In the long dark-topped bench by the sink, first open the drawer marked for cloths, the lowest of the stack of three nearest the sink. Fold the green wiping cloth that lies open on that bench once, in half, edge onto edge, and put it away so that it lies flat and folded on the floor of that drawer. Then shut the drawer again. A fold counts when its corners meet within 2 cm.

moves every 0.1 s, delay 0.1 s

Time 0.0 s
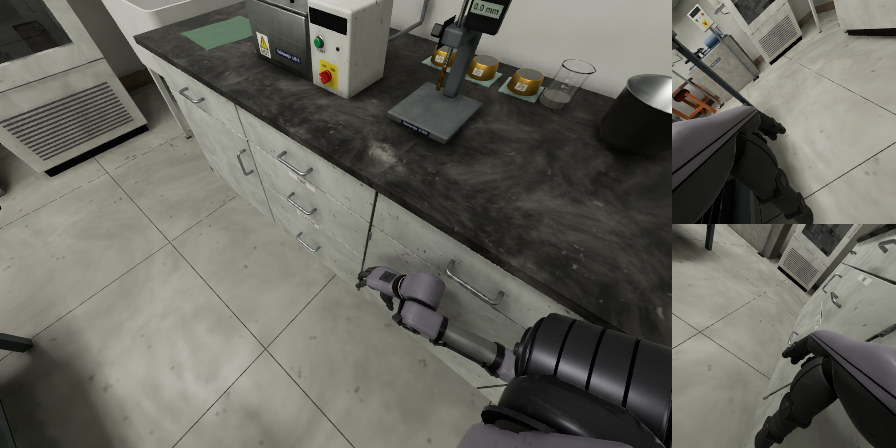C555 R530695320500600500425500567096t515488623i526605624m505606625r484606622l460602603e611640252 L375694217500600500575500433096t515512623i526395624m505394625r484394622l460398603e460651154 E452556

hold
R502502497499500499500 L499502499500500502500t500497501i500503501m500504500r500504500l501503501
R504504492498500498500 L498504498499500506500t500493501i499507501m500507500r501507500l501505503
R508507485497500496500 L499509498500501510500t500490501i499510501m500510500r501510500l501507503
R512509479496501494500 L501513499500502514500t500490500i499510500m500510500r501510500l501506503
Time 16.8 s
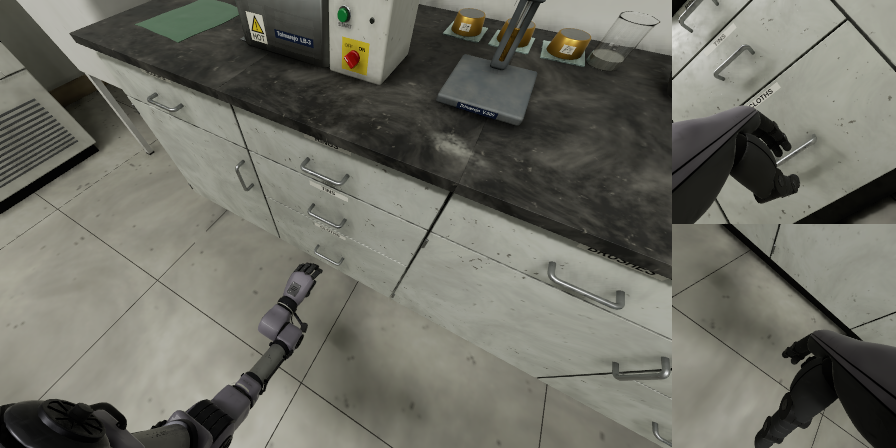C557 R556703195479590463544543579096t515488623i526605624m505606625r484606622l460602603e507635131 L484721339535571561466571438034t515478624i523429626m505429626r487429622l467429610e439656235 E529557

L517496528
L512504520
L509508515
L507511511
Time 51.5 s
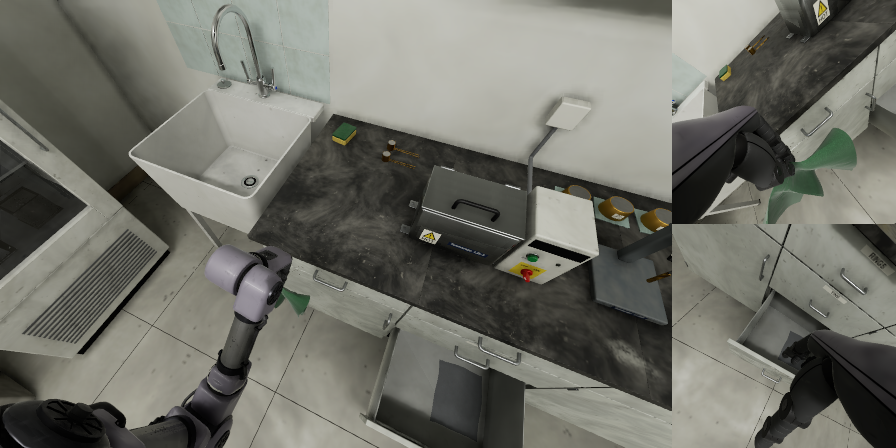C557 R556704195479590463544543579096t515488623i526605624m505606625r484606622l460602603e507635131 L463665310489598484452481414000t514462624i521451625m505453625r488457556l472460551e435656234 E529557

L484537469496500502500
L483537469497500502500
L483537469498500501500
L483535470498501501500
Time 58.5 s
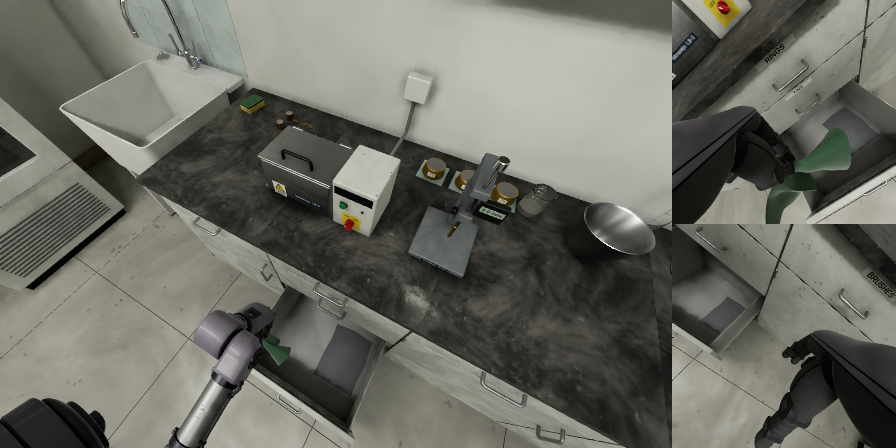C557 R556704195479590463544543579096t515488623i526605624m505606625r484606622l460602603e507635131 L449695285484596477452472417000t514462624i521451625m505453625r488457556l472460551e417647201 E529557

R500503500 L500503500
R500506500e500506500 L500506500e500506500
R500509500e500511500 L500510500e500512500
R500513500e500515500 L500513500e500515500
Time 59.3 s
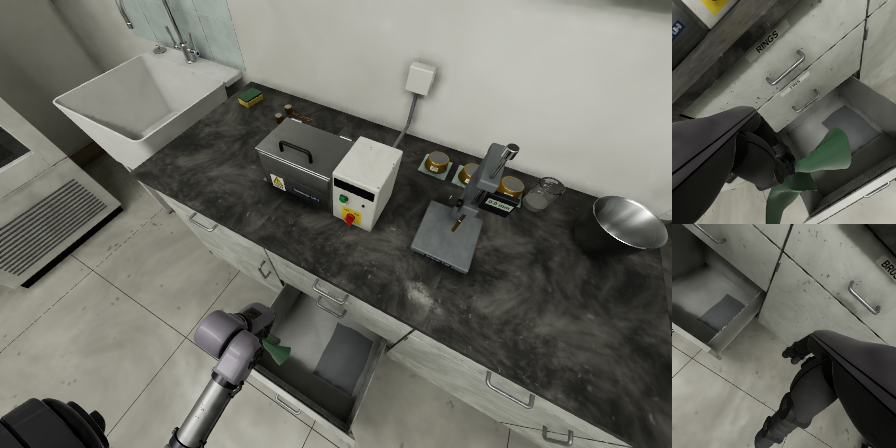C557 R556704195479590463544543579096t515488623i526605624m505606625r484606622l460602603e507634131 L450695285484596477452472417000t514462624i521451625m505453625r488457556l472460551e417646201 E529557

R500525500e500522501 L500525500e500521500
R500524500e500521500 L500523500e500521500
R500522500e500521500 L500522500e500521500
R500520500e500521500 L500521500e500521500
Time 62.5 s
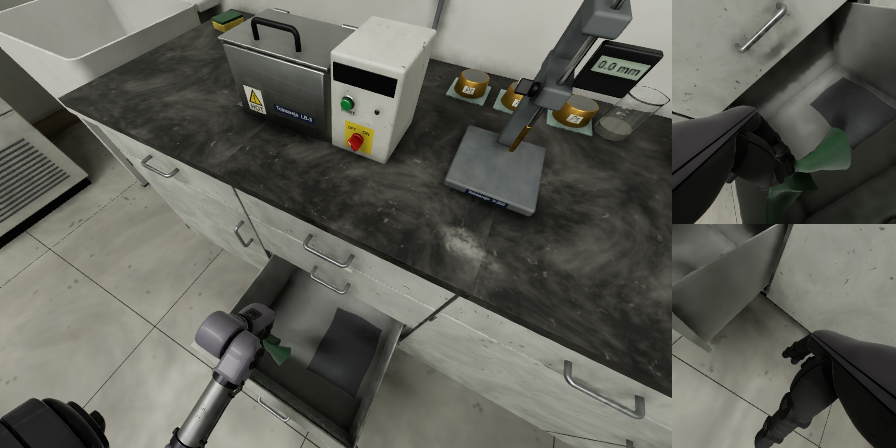C557 R556705195479590463544543579096t515488623i526605624m505606625r484606622l460602603e508634131 L450697285484596477452472417000t514462624i521451625m505453625r488457556l472460551e417646201 E529557

R500521500e500521500 L500521500e500521500
R500521500e500521500 L500521500e500521500
R500519500e500521500 L500519500e500521500
R500516500e499521499 L500516500e500522500
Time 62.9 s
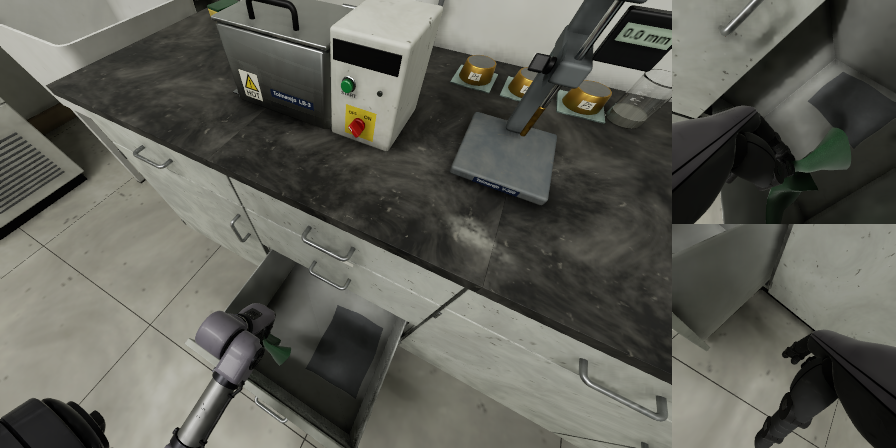C557 R556705195479590463544543579096t515488623i526605624m505606625r484606622l460602603e508634131 L450697285484596477452472417000t514462624i521451625m505453625r488457556l472460551e417646201 E529557

R500512500e499517499 L500512500e500518500
R500510500e500512500 L500509500e500512500
R500506500e500506500 L500505500e500506500
hold
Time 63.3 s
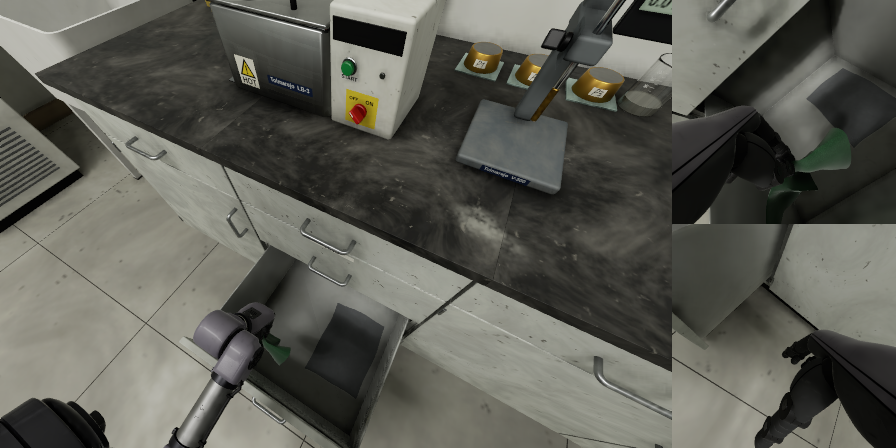C557 R556703195479590463544543579096t515488623i526605624m505606625r484606622l460602603e507635131 L450695285484596477452472417000t514462624i521451625m505453625r488457556l472460551e417647201 E529557

hold
hold
L500501500
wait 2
L498516500500505501500
L496532500500510501500
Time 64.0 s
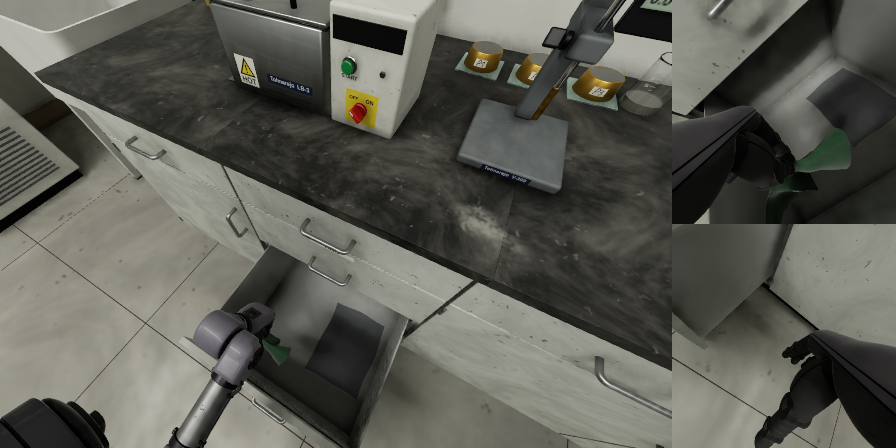C557 R556703195479590463544543579096t515488623i526605624m505606625r484606622l460602603e507635131 L449695285484596477452472417000t514462624i521451625m505453625r488457556l472460551e417647201 E529557

L493541500500513501500
L493544500500513501500
L494545501500511501500
L497545502500509501500
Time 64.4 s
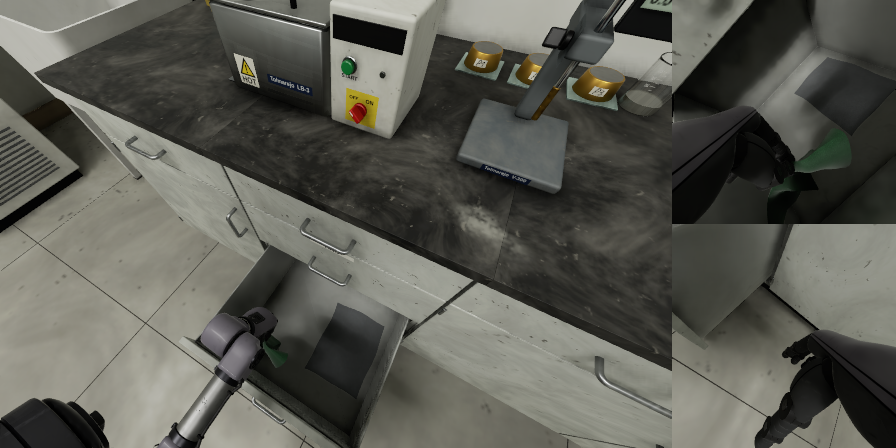C557 R556703195479590463544543579096t515488623i526605624m505606625r484606622l460602603e508635131 L447710285479596479440471426000t514462624i521451625m505453625r488457556l472460551e413647204 E529557

L502542507
L507536514501501499500
L513528523502498499500
L516521529502497499500
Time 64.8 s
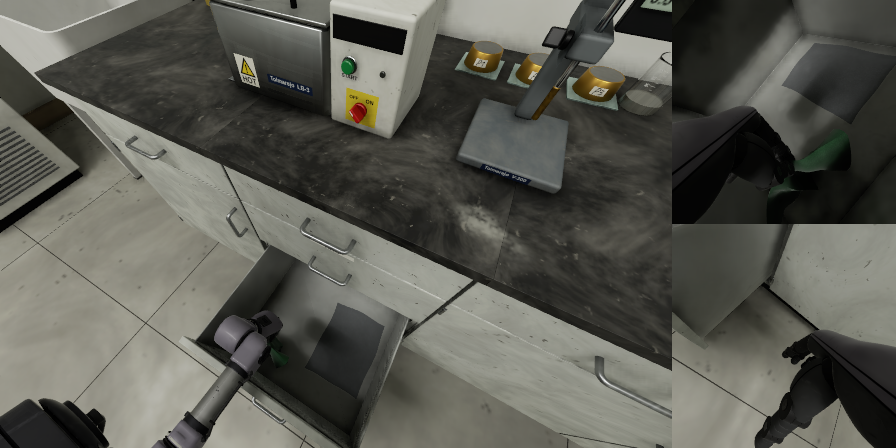C557 R556703195479590463544543579096t515488623i526605624m505606625r484606622l460602603e507635131 L447728288477595481434470431000t514462624i521451625m505453625r488457556l472460551e415650210 E529557

L517517530501497499500
L517517530501497498500
L516519530502496498500
L516520529502495499500
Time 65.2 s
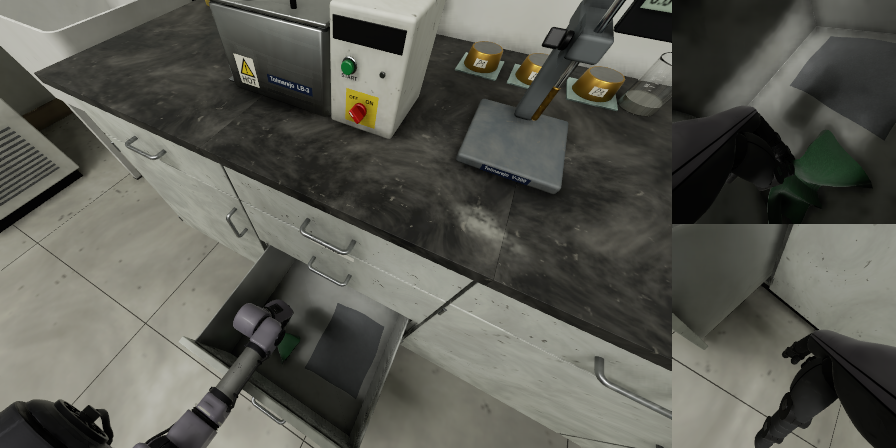C557 R556703195479590463544543579096t515488623i526605624m505606625r484606622l460602603e507635131 L454737300480596481437473428000t514462624i521451625m505453625r488457556l472460551e424654222 E529557

L516521528502495499500
L516521528502495498500
L515522528503494498500
L514522527503493498500
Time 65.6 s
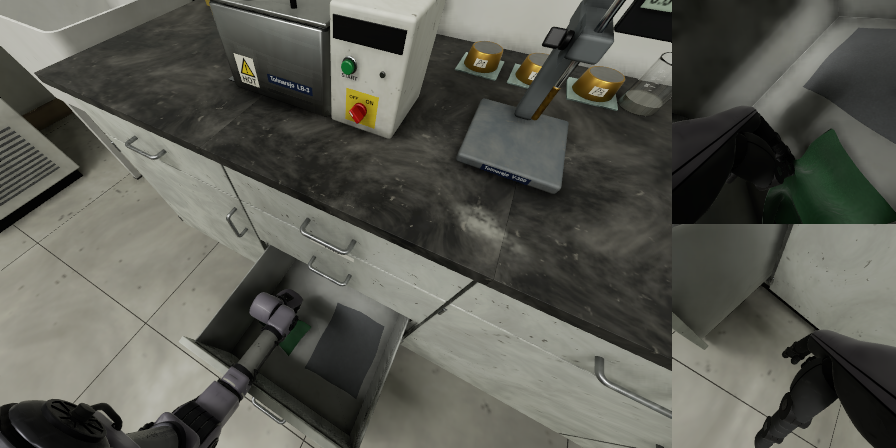C557 R556703195479590463544543579096t515488623i526605624m505606625r484606622l460602603e507635131 L461745312483597482442476423000t514462624i521451625m505453625r488457556l472460551e432656235 E529557

L513521524502494498500
L511518521502495499500
L507510512
L503503504501499500500
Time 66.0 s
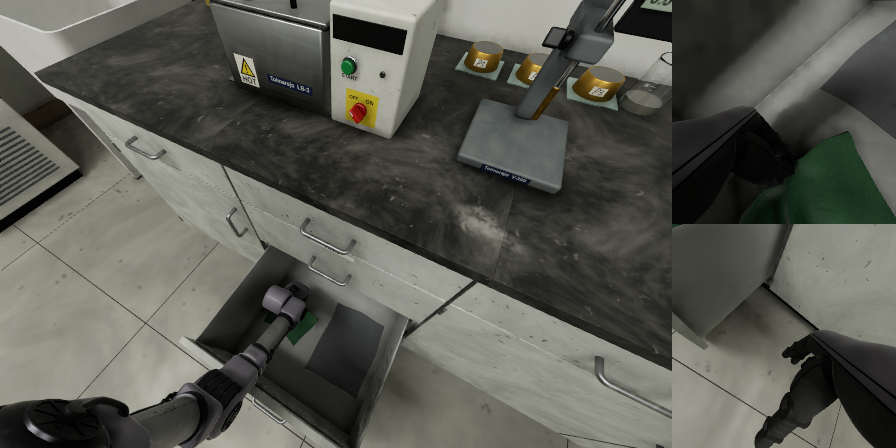C557 R556704195479590463544543579096t515488623i526605624m505606625r484606622l460602603e507635131 L467754323487598484448479417000t514462624i521451625m505453625r488457556l472460551e441655248 E529557

hold
L498501498
hold
hold
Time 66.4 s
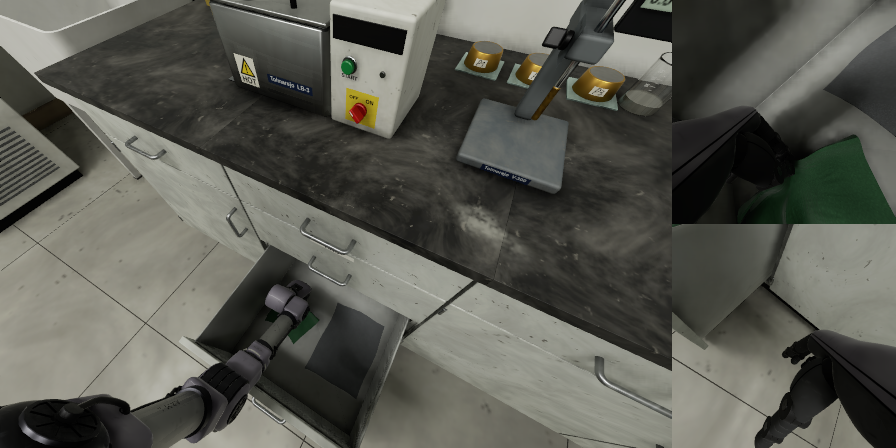C557 R556704195479590463544543579096t515488623i526605624m505606625r484606622l460602603e508635131 L467755324487598484449480416000t514462624i521451625m505453625r488457556l472460551e443655250 E529557

hold
hold
hold
L503495498501504498500
